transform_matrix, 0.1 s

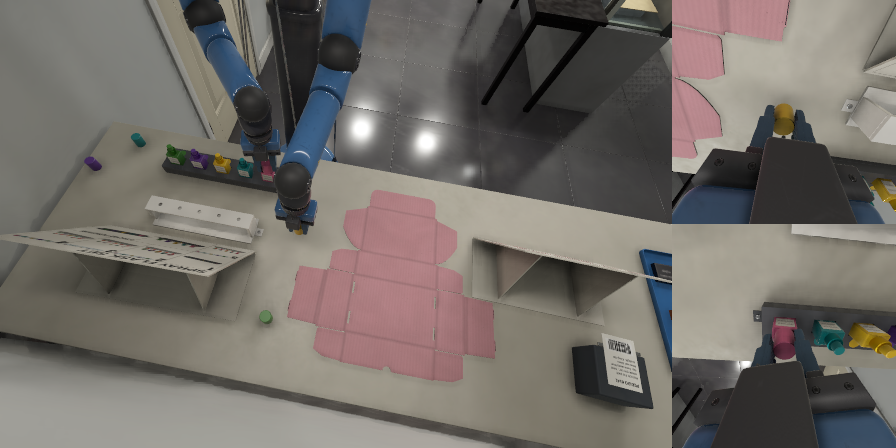R 390 31 96, 0 0 -100, 26 -96 0, 30. L 546 160 63, 0 1 -100, 0 -100 -1, 28. Base. Camera 892 282 827, -44 -3 -90, -18 98 6
right matrix: 0.965 0.262 0.000 0.390 0.262 -0.965 0.004 0.031 0.001 -0.004 -1.000 0.096; gripper: 0.030
left matrix: 1.000 0.001 -0.002 0.546 0.001 -1.000 0.006 0.160 -0.002 -0.006 -1.000 0.063; gripper: 0.028
base: 0.000 0.000 0.000

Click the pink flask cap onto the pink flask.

right matrix: 0.965 0.262 0.002 0.390 0.262 -0.965 0.005 0.031 0.003 -0.004 -1.000 0.096; gripper: 0.046
left matrix: 1.000 0.001 0.000 0.546 0.001 -1.000 0.006 0.160 0.000 -0.006 -1.000 0.063; gripper: 0.019
